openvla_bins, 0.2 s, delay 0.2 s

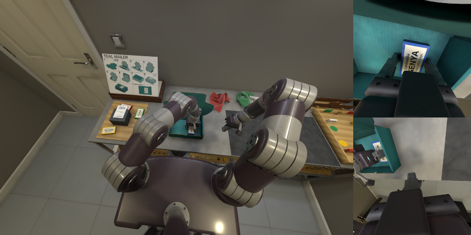R 307 75 786, -31 48 82, 95 25 21, 0. L 115 82 944, 0 53 85, 99 9 -6, 73. Base. Head 6 58. Camera 862, 0 -53 -85

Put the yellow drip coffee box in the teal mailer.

128 128 128 128 128 128 0 103 115 104 128 128 128 198 128 128 128 128 128
